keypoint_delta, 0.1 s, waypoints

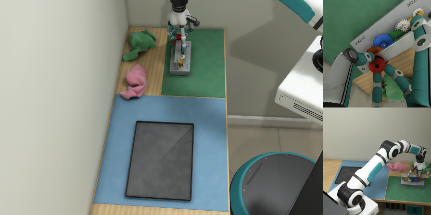R 45 1203 1402, 0 100 0, -100 0 8, 26, tips 0 -22 147, 89 -29 145, 12 17 146, -12 16 147, -89 -29 146. Camera 1307, -2 78 63, 100 3 0

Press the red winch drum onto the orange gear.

R500501500486499502515499499t500508496i500500500m496495497r504494496l500500500
